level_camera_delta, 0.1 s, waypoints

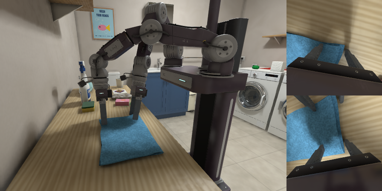R -48 295 628, -17 96 -23, -28 17 94, 75. L -184 298 595, 4 99 -13, -28 13 95, 80. Camera 317, 0 30 96, 100 0 0

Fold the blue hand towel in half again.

R503499491500500501500 L503500489500501500499
